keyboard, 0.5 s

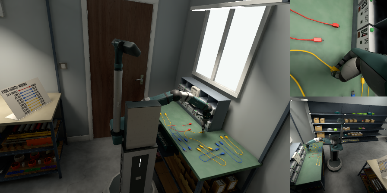R 630 865 1229, -8 83 -55, 33 54 77, 3, tips 17 33 124, 16 58 125, 7 45 63. Base. Camera 918, 4 41 91, 100 -10 0

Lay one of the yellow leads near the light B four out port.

> d32 f25 s5 e1 x3
